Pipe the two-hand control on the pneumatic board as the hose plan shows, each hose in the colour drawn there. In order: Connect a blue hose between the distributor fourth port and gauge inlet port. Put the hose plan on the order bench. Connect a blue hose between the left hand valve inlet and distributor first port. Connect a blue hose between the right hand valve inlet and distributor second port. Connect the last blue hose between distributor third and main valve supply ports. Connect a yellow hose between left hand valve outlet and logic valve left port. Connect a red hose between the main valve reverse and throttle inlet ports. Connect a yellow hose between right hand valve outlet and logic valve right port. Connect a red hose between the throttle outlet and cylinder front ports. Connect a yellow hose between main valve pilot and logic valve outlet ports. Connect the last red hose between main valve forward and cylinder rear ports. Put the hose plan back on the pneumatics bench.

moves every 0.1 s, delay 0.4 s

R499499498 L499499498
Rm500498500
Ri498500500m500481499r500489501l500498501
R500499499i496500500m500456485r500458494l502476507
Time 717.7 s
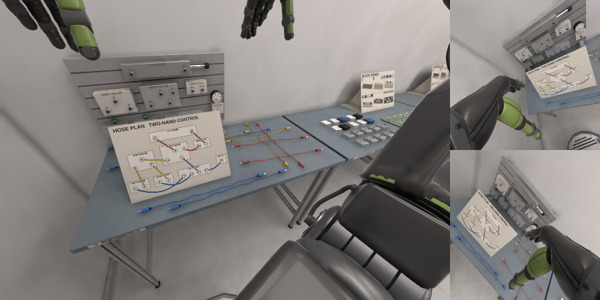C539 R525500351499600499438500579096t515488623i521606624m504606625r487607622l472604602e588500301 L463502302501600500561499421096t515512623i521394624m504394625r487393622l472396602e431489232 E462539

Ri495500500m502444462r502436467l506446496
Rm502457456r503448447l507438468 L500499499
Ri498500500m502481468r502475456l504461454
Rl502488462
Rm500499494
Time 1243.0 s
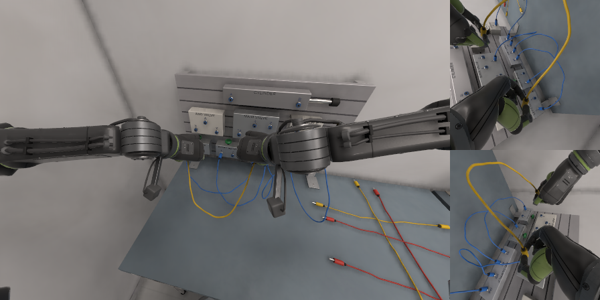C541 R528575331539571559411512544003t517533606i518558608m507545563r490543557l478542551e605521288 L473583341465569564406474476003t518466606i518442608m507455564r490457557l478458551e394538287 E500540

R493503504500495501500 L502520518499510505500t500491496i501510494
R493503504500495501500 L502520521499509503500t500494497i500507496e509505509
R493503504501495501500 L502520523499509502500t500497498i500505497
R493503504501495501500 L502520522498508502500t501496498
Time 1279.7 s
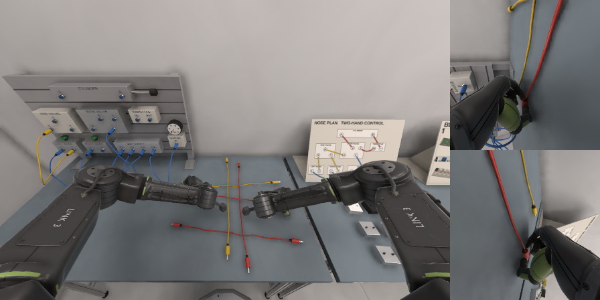C541 R572648332569571488518499598012t516528606i517567607m507543574r490541566l479540559e595569302 L459648350430572507489499401002t518466606i518441607m507456565r491460558l479459553e425576304 E500540

Rt501505500i500495500 Lt500497499i501506498m500500499r500499499
Lt500498499i501504498r500499500
Ri501495500 Lm500500501l500501501
R500500499i500495500 Lr500500501
Ri500495500 Lm500501502
Rt500501500i500495500
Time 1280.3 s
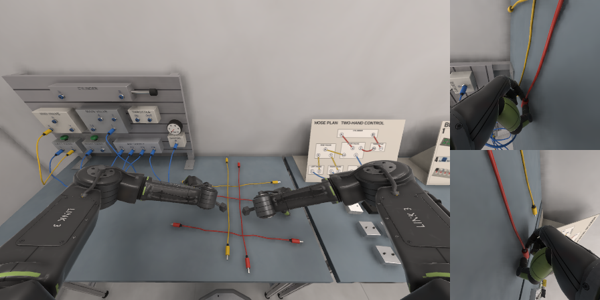C541 R572648332569571488518500598009t517529606i518564608m507543574r490541566l479540559e595569301 L459648349430571507489499401003t518466606i518442608m507455563r490458556l478458551e425576304 E500540

Rt500503500i501495500
Rt500500499i500499499
Rt501503498i501496498m500500498r500500498l500500499
Rt501506496i501494496m500500497r500500497l501500497
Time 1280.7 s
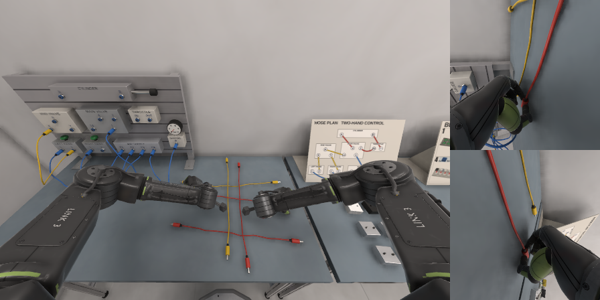C541 R572648332569571488518499598004t517532606i518559608m507543574r490541566l479540559e595569301 L459648349430571507489499401002t518466606i519442608m507455564r490458557l478459552e425576304 E500540

Rm500500497 Li500505498l501500501
R500499498t500506497i501493496m500500497r500500497
R499496499t501507497i502492496m500500497r500500497l500500498 L500495499i501505498l501500500
R499492499t501508497i502490496m500500497l500500498 L500491499
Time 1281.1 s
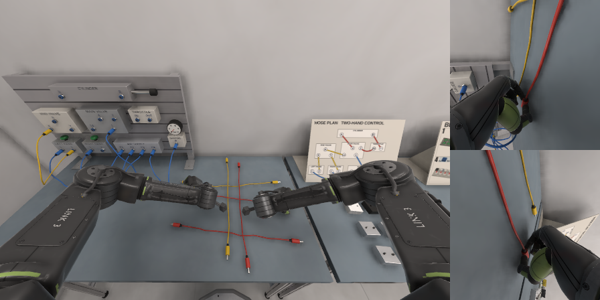C541 R572648332569571488518499598002t518533606i518558607m507543573r490541565l478540558e595569301 L459648349430571507489499401002t518466606i519442608m507456565r490458557l478459552e425576304 E500540

R499489499t500505498i501493497m500500497r500500497l500500498 L500488499m500499499r500499499
R499490499t500503499i500496498m500500497l500501498 L501489499
R499494499m500500497r500501497l500501498
hold
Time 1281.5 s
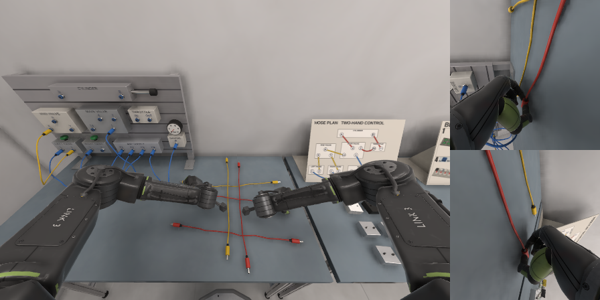C541 R571648332569571488518500598002t518534606i519558608m507543569r490541561l479540555e595569301 L459647349430571507489499401002t518466606i518442608m507456565r490458557l479459552e425576304 E500540

Rm500501498l500501499
Rr499501499l500501499
R499497499 L500497499
R498489499500498500500 L500491498500501500500
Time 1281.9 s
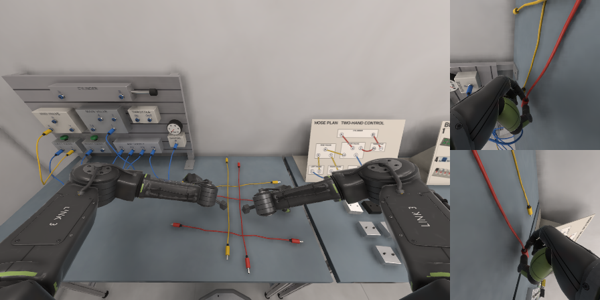C541 R571645332569571488518500598002t518534606i518558608m507543566r490541559l479540553e595567301 L460644349430571507489499401003t518466606i518442608m507455564r490457557l479459552e425574304 E500540

R498480499500495500500 L501483497500502500500
R497470499500491500500 L502475496500504500500
R496464499500489500500e510474497 L503469495500505500500e491480501
R492463499500487500500 L502465494500507499500
R488464499499485500500 L503464494500510500500
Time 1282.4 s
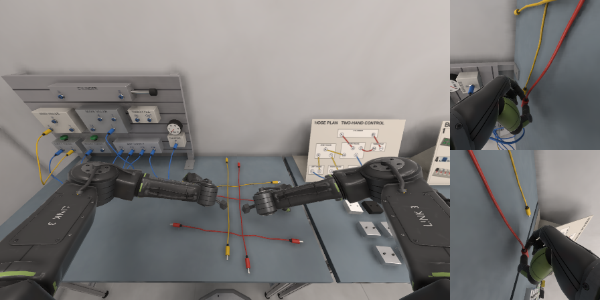C541 R571642332569571489516500599002t518534606i518558608m507544564r490542557l478542552e596566301 L460642349430571507489499401003t518466606i518442608m507455564r490457557l479459552e424574304 E500540

R485465500499484500500 L504464493500512500500
R485465500500484499500e506475495 L504465493500514500500e485475495
R485465500500484500500 L504466493500514500500
R484466500500483500500 L504466493500514500500
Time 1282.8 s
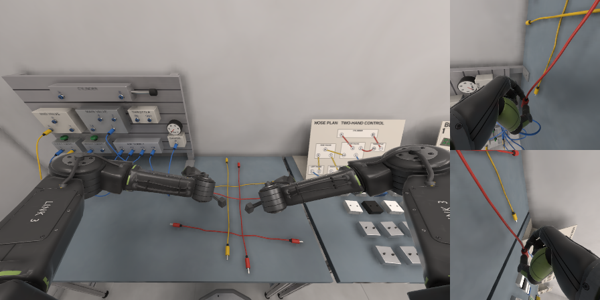C541 R568628333570572501499500600002t518534606i518558608m507544564r490542557l478542552e600556300 L461629347432572514479499402003t518466606i518442608m507455564r490457557l479459552e420566304 E500540

R484466500500483500500 L504465493500514500500
R485467499500484500500e508477489 L504465493500514500500
R485468499499484500500 L504467493499514501500
R484470499499483499500 L504470492498514502500e485478488
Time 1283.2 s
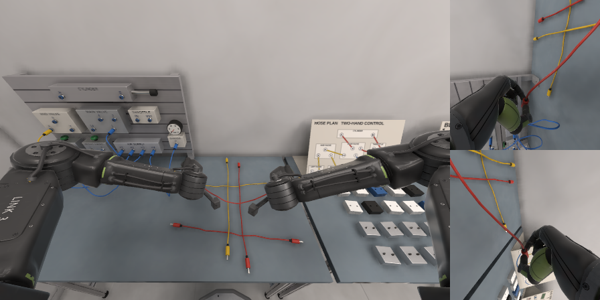C541 R562613334568572518474500597002t518534606i518558608m507544564r490542557l478542552e604546297 L464615346436572528460499408003t518466606i518442608m507455564r490457557l479459552e413556302 E500540

R484473500498483498500 L503473493498514503500
R484475500498484498500 L503475493497513503500
R484474500498484498500e504483491 L503475493497513503500
R483475499498484498500i501495498r500501499 L503475493497513504500
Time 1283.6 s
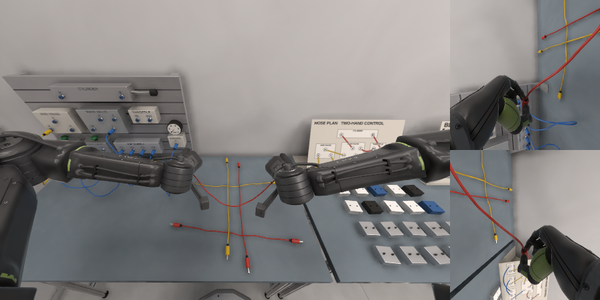C541 R556601335563571532454501589002t518534606i518558608m507544564r490542557l478542552e607537292 L466602344442571539444499417003t518466606i518442608m507455564r490457557l479459552e406548298 E500540

R483475499498484498500 L502474493497513504500
R484476500498484498500 L502475493497514504500
R484474500498484498500i501495497 L502474493497513504500
R484475500498484498500t500505498i501494497m500501499 L502474493497513504500
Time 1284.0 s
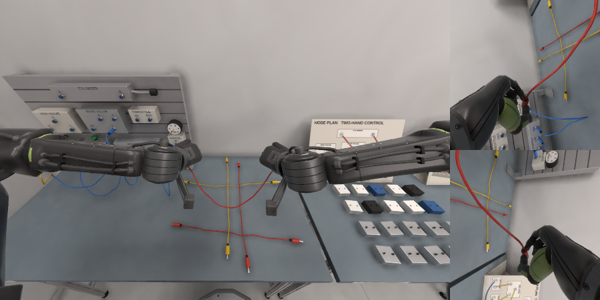C541 R548589336554570546432506573002t518534606i518558608m507544564r490542557l478542552e610530288 L468590341448570548426492433003t518466606i518442608m507455564r490457557l479459552e401540293 E500540

R486477500498485498500t500506497i501493496 L502476493497512503500
R488479500498487498500t500507497 L503479494497511503500
R491484500498490499500t500508496i502492495e499492494 L502485496498508502500
R494490500499494499500t500507497l500500499 L501490497499505501500
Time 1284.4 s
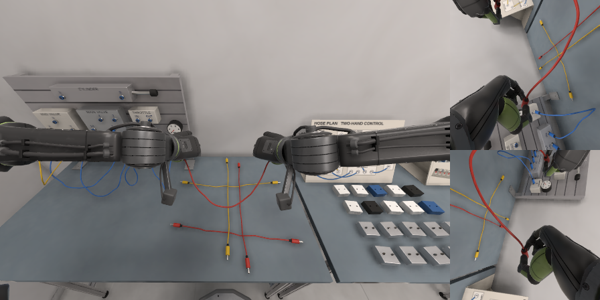C541 R540579336545570555417510554002t518534606i518558608m507544564r490543556l478542551e612525284 L469579339454570555415484449003t518466606i518442608m507455564r490457557l479459552e396534288 E500540

R497495499500497500500t500504498i501495497 L500495498
Rt500503499
Rl501500500
hold
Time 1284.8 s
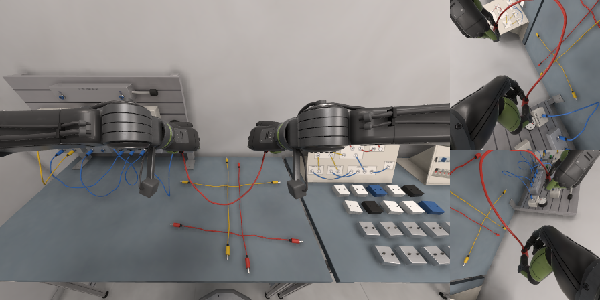C541 R535571337536571561409514539003t518534606i519558608m507545563r490543556l478542551e612521281 L470572337460570559410479462003t518466606i518442608m507455564r490457557l479459552e394530284 E500540

hold
hold
hold
R501499498
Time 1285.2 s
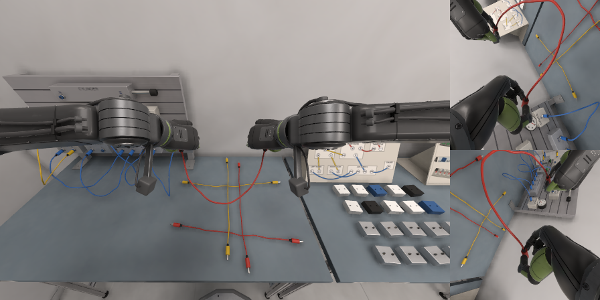C541 R535570337535571561408514537003t517534606i518558608m507545563r490543556l478542551e612520280 L470571337460570559409479463003t518466606i518442608m507455564r490457557l479459552e394530283 E500540

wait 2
R500499499
B500502500
B500508500
B501517500
B501526500
R494499499500500499500 B502534500
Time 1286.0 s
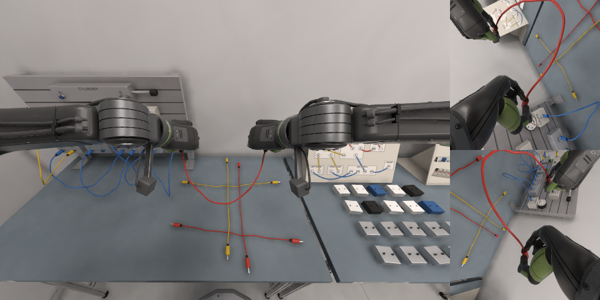C541 R535570337535571561408514537003t517534606i518558608m507545563r490543556l478542551e612520280 L470571337460570559409479463003t518466606i518442608m507455564r490457557l479459552e394530283 E500540

R495499499 B502541500
B502547500
B502552500
B502557500
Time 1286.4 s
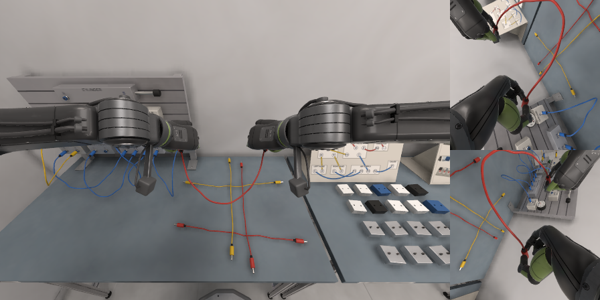C541 R534571337535571561408513537003t517534606i518558608m507545563r490543556l478542551e610520281 L470571337460570559409479463003t518466606i518442608m507455564r490457557l479459552e391530283 E500540

B503560500
B503563500
B503564500
B503564499
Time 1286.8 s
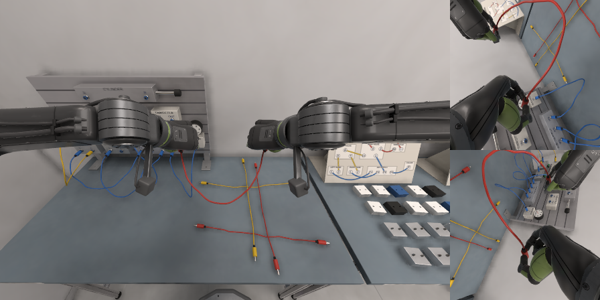C541 R535571337536571561408514537003t517534606i518558608m507545563r490543556l478542551e612520280 L470571337460570559409479463003t518466606i518442608m507455564r490457557l479459552e393530283 E500540

L500499498 B503562499
B502560500
B502556500
B502551500
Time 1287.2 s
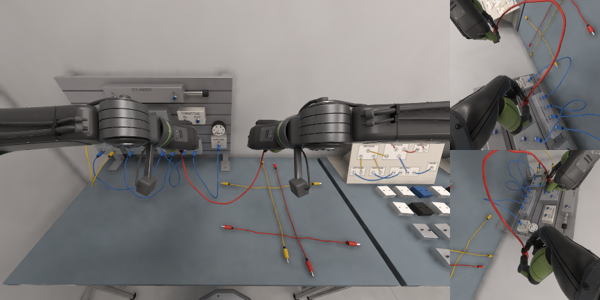C541 R535571337536571561408514537003t517534606i518558608m507545563r490543556l478542551e608520280 L470571337460570559409479463003t518466606i518442608m507455564r490457557l479459552e390530283 E500540

B502546500
B502539500
B502532500
B501524500
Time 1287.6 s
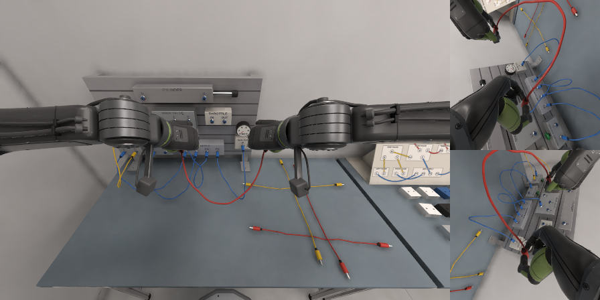C541 R535571337536571561408514537003t517534606i518558608m507545563r490543556l478542551e613520280 L471571337460570559409479463003t518466606i518442608m507455564r490457557l479459552e394530283 E500540

B501516500
hold
hold
hold
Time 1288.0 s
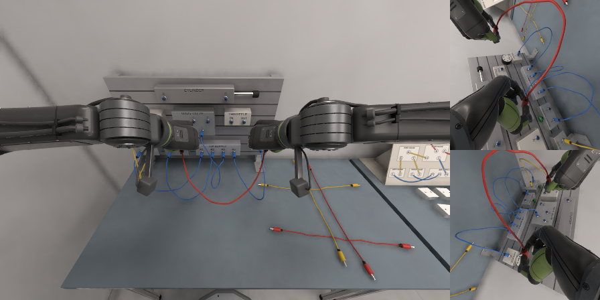C541 R535570337536571561408514537003t517534606i518558608m507545563r490543556l478542551e614521280 L471571337460570559409479463003t518466606i518442608m507455564r490457557l479459552e395530283 E500540

Lt501498500i501506497
hold
hold
hold
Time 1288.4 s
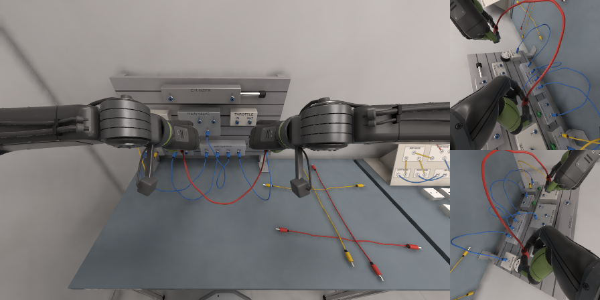C541 R536570337536571561408514537003t517534606i518558608m507545563r490543556l478542551e614521280 L471571337460570559409479463003t518466606i518442608m507455564r490457557l479459552e395529283 E500540

hold
hold
hold
hold
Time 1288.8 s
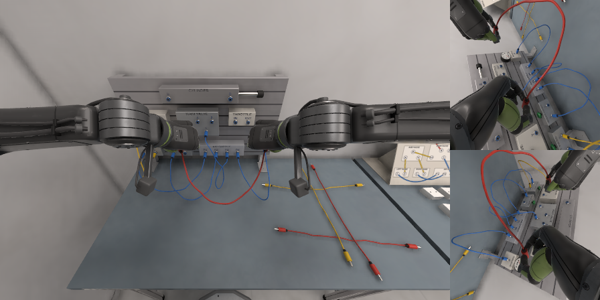C541 R535571337536571561408514537003t517534606i518558608m507545563r490543556l478542551e612520280 L470571337460570559409479463003t518467607i519443608m507455564r490457557l479459552e394530283 E500540

Lt500496498i501504497
R500499500 L501499501500501501500
R502499502500499500500 L505499505500503501500
R504499504500498500500 L510500510499505502500
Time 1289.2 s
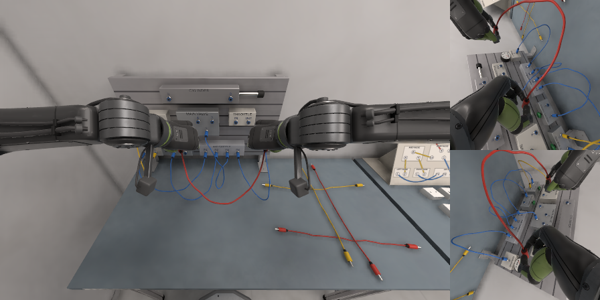C541 R535571337536571561408514537003t517534606i518558608m507545563r490543556l478542551e612520280 L470571337460570559409479463003t518467607i519443608m507455564r490457557l479459552e394530283 E500540

R505499506500496500500 L514500515499507504500
R506499507500496499500 L517499518499509505500
R507499508500496499500 L518499520499510505500t499496498
R507499508500496499500 L518499521499511504500t500495497i501505497l500499499
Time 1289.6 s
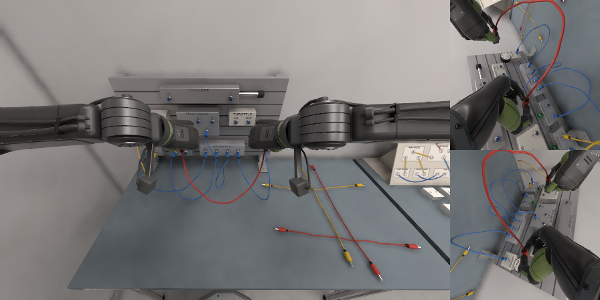C541 R535571338535571561408514537003t517534606i518558608m507545563r490543556l478542551e613521280 L471571338460570560409478465003t518467607i519443607m507455564r490457557l479459552e395530284 E500540

R506499508500495500500 L518499521499511504500t500494497i501506497m500500499r500500499
R506499508500495500500 L517499521499510504500t500493497i501507497
R507499508500495499500 L515501522499508503500t500492496i501508496
R507499509500496499500 L513503524499507502500t500491496
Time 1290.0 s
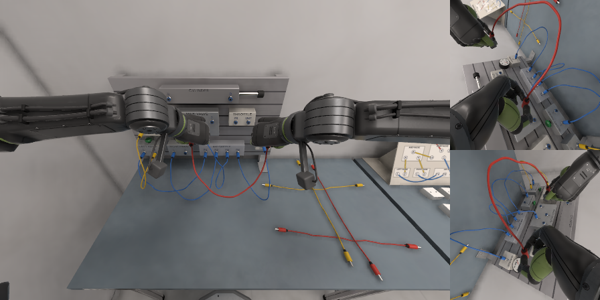C541 R537570340533570563407515533003t517534606i518558608m507545563r490543556l478542551e615523279 L477571345463569562407473475003t518467607i519443607m507455564r490457557l479459552e401529289 E500540

R507499509500496500500 L511505526498506501500
R506499508500496500500 L508505525498505500500
R505499507500496499500 L507505522499504499500
R504498505500497499500 L505503518499503500500
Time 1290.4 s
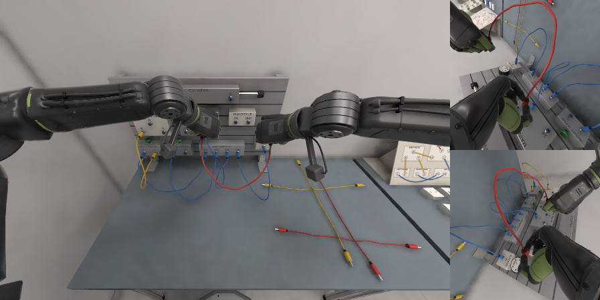C541 R540571344529570565405516526003t517534606i518558608m507545563r490543556l478542551e617525277 L485571355468568566406466490002t518467607i519443607m507455563r490457556l478458551e408530295 E500540

R503498503500498499500 L503502512499502500500t500493496i501507496
R501498501500498500500 L502501506t500496498i501505498
R500499500500499500500 L500500502t500497498i501504498
R499499499
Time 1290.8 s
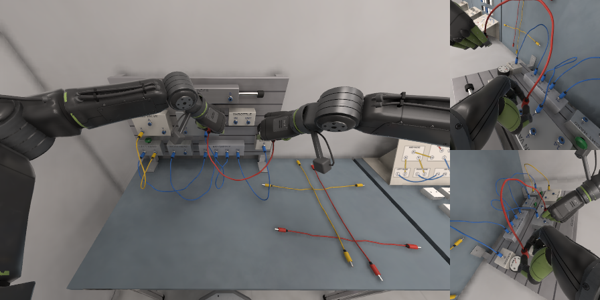C541 R543571349525570567403517519003t517534606i518558608m507545563r490543556l478542551e619527276 L490574367473570567406465499002t518467607i518443607m507455563r490457556l478458551e414533300 E500540

Lm500500501
hold
hold
hold
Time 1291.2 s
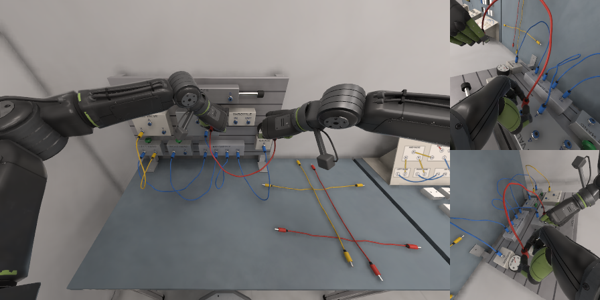C541 R544570350524570567403517516003t517534606i518558608m507545563r490543556l478542551e619528276 L491576371474571566406465501002t518467607i518443608m507455563r490457556l478458551e417534301 E500540

R498498499
hold
hold
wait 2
L500498501
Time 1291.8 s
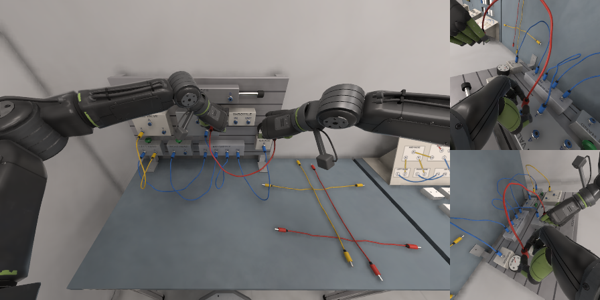C541 R544571351524570567403517517003t517534606i518558608m507545563r490543556l478542551e619527276 L491575371474570566406465501003t518467606i519443608m507455564r490457556l478458551e417534301 E500540

L500498502499501500500
L500499503
L499499504
L499498504499500500500
L499498503
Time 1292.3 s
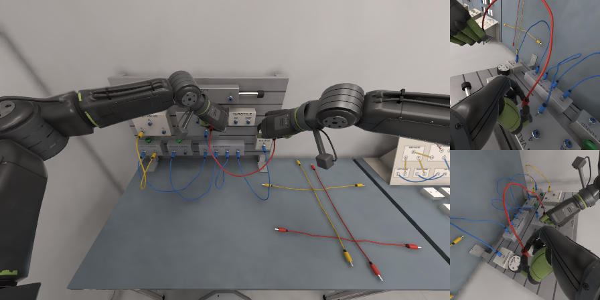C541 R543570351524570567403517517003t517534606i518558608m507545563r490543556l478542551e619527276 L491575371474570566406465501003t518467606i519443608m507455564r490457556l478458551e417534302 E500540

L499499502499500500500
L499499501
L499499501
L499499501
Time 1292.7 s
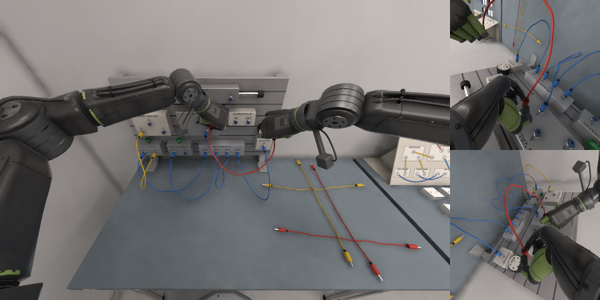C541 R543570351524570567403517517003t517534606i518558608m507545563r490543556l478542551e619527276 L491575374475572565406465503003t518467606i519443608m507455564r490457556l478458551e418535302 E500540

L500499501
L500498501
L499499502
L499499502t499496498
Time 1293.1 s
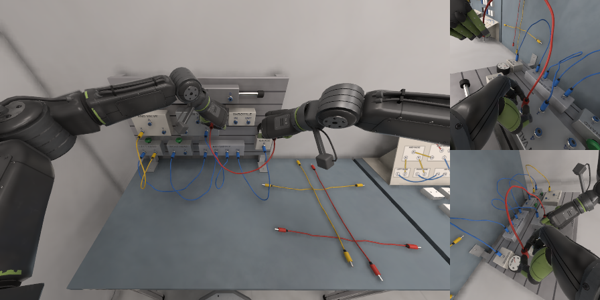C541 R543570351524570567403517517003t517534606i518558608m507545563r490543556l478542551e619527276 L491575375475572565406465503003t518467606i519443608m507455564r490457556l478458551e419535303 E500540

L500499502t499497498i500504498m500500499
L500499502t499496498
L499499499t499494497i501506497
hold
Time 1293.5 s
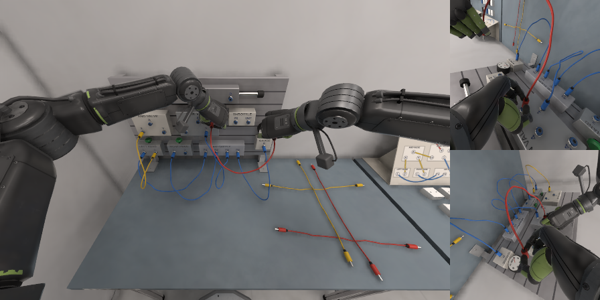C541 R543570351524570567403517517003t517534606i518558608m507545563r490543556l478542551e619527276 L491575376475572565406465503003t518467606i519443607m507455564r490457556l478458551e420535303 E500540

hold
hold
hold
hold
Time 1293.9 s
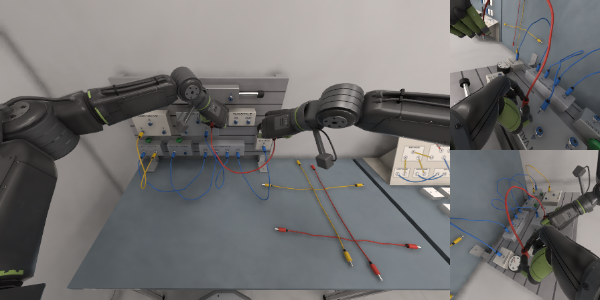C541 R543570351524570567403517517003t517534606i518558608m507545563r490543556l478542551e619527276 L491575376475572565406465503003t518467606i518442607m507455563r490457556l478458551e420536303 E500540

hold
Lt500490495i502510495
L500499500t501484491i503515491m500500501
L499499502t501482490i503516490
Lt501481489i503517489
L499500503m500500499
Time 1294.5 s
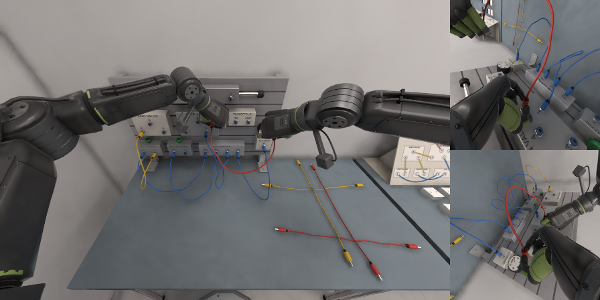C541 R543570351524570567403517517003t517534606i518558608m507545563r490543556l478542551e619527276 L491575376475572565406465503003t518467606i518442607m507455563r490457556l478458551e420535303 E500540

L500500504
Rt501504498i501496498m500500501l500500501 L500500504
L500500503
L499500504
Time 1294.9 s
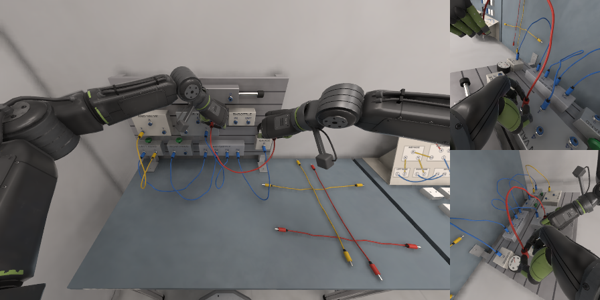C541 R543570351524570567403517517003t517534606i518558608m507545563r490543556l478542551e619527277 L491575377475572565406465503002t519466606i520443608m507455564r490457556l478458551e420536304 E500540

L499499505
L500499506
L500499506
L499499506
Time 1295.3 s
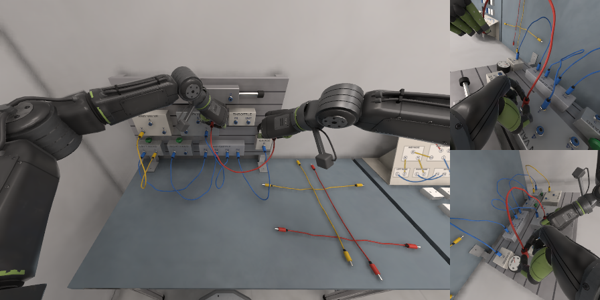C541 R543570351524570567403517517003t518534606i519558608m507545564r490543556l478542551e619527277 L491575378475572565406465503002t519466606i520443607m507455562r490457556l478458551e421536304 E500540

L499499507
L499499508
L499499508
L500499507
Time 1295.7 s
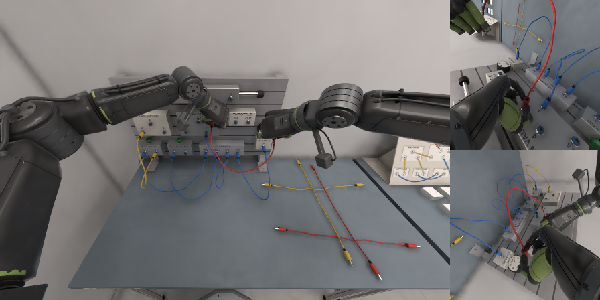C540 R543570351524570567403517517003t518534606i519558608m507545564r490543556l478542551e619527277 L491575379475572565406465503002t519466606i520443607m507455562r490457556l478458551e422536305 E500540

hold
L499499507
hold
hold
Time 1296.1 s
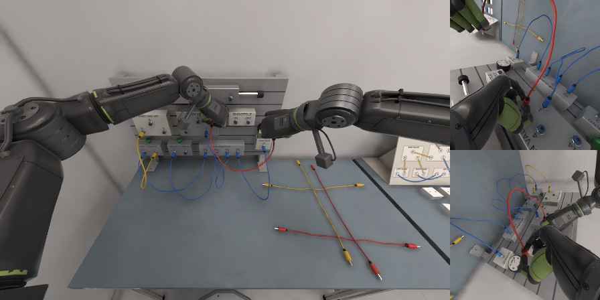C540 R543570351524570567403517517003t518534606i519558608m507545564r490543556l478542551e619527277 L491575380475572564406465503002t520466606i520443607m507455562r490457556l478458551e422537305 E500540

L499499505
L499499504
L499499503
L499499502
L499499500
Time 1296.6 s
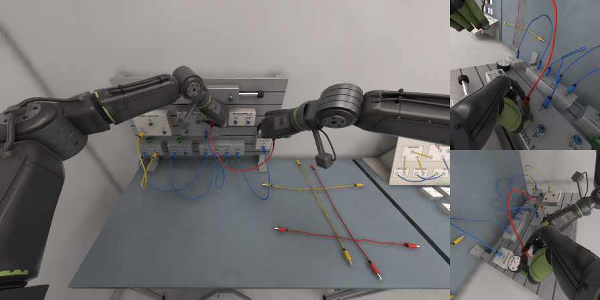C540 R543570351524570567403517517003t518534606i519558608m507545564r490543556l478542551e619527278 L491575380475572565406465503002t520466606i520443607m507455562r490457556l478458551e423537306 E500540

L499499499
L499499498
L499499497
L500499496
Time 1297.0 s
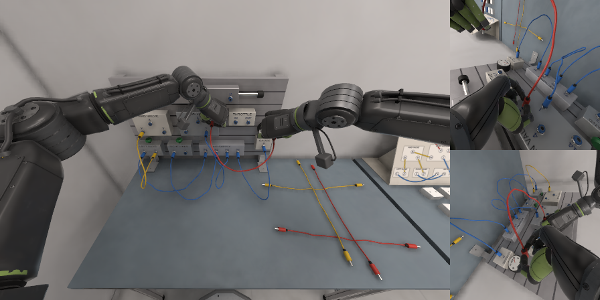C541 R543570351524570567403517517003t518534606i519558608m507545564r490543556l478542551e619527277 L491575380475572565406465503002t520466606i520443607m507455562r490457556l478458551e422537305 E500540

L500499495
hold
hold
L500499497t501485492i502514492
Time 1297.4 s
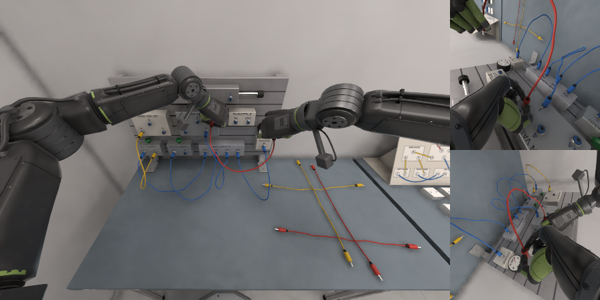C541 R543570351524570567403517517003t518534606i519558608m507545564r490543556l478542551e619527276 L491575379475572565406465503002t520466607i519443608m507455562r490457556l478458551e421536304 E500540

Lt500495498i500505498
Lt500501500i500499500
L500499498t500504501i500497500
Lt500506501i500495499
Lt500508500i499490499m500501505r500501502l501502502
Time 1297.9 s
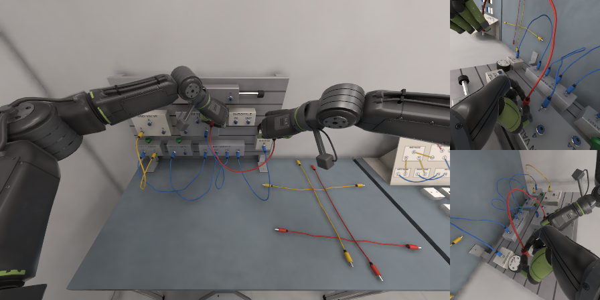C541 R543570350524570567403517517003t518534606i519558608m507545564r490543556l478542551e619527276 L491575378475572565406465503002t518466607i519443608m507455562r490457556l478458551e421536303 E500540

Lt500505500i499493500m500501506r500502506l501503503
Lt499501499i499496500m500500506r500501505l500501504
Lt499498499m499500506r500501503l500501503
Lm499500506r500500502
